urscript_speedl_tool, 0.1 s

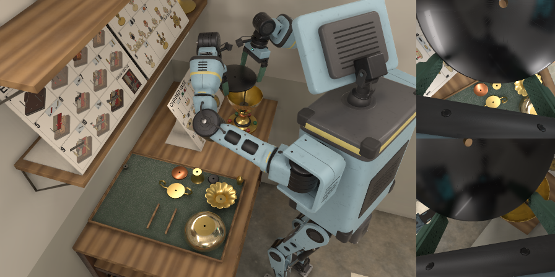R 170 866 1168, -16 98 -10, -50 0 87, 110. L 32 868 1089, 17 98 9, 50 0 -87, 110. Base. Camera 1274, -1 74 67, 100 1 0

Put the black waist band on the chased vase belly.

speedl(in_tool([0.000, 0.000, 0.000, 0.00, 0.00, 0.00]), a=5) # right
rq_move(1) # right
speedl(in_tool([0.000, 0.000, 0.000, 0.00, 0.00, 0.00]), a=5) # left
rq_move(1) # left
set_base([0.001, -0.011, -0.05])
